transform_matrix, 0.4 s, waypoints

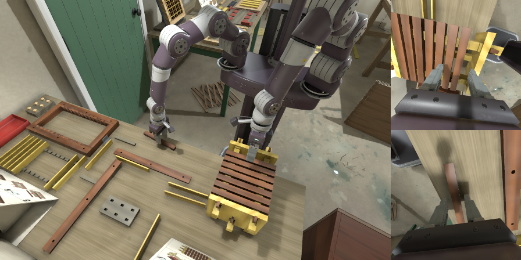R 404 -379 41, 0 0 -100, 100 -4 0, 40. L 397 58 219, 12 5 -99, -98 -12 -13, 60. Base. Camera 894 77 845, -58 -31 -75, -49 87 2
right matrix: 0.042 0.999 -0.001 0.404 0.999 -0.042 -0.002 -0.379 -0.002 -0.001 -1.000 0.041; gripper: 0.040
left matrix: 0.123 -0.985 0.123 0.397 -0.992 -0.117 0.055 0.058 -0.040 -0.128 -0.991 0.219; gripper: 0.060
base: 0.000 0.000 0.000

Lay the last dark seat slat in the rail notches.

right matrix: 0.042 0.999 0.002 0.406 0.999 -0.042 -0.004 -0.379 -0.004 0.002 -1.000 0.027
left matrix: 0.127 -0.990 0.055 0.407 -0.990 -0.124 0.069 0.173 -0.062 -0.063 -0.996 0.238
